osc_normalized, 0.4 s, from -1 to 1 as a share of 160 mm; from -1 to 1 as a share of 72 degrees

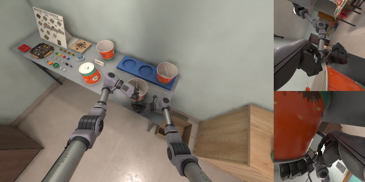R 484 30 931, 2 69 72, -10 72 -68, 0, tips 14 41 108, 21 49 109, 5 45 65, -12 42 57, -28 40 52. L 522 -6 944, 0 -70 -72, 73 50 -48, 0, tips 15 -41 108, 21 -49 109, 5 -44 67, -12 -41 59, -27 -39 53. Base. Head 0 62. Camera 224 0 1596, 47 0 -88, 0 -100 0

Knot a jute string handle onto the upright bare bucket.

[0.025, -0.006, 0.009, -0.004, -0.024, -0.017, 1.00, 0.000, 0.000, 0.000, 0.000, 0.000, 0.000, 0.000, 0.000, 0.000, 0.000, 0.000, 0.000, 0.000, 0.000, 0.000, 0.000, 0.000, 0.000, 0.000, 0.000, 0.000, 1.00, 0.000, 0.000, 0.000, 0.000, 0.000, 0.000, 0.000, 0.000, 0.000, 0.000, 0.000, 0.000, 0.000, 0.000, 0.000, 0.000, 0.000, 0.000, 0.000, 0.000]
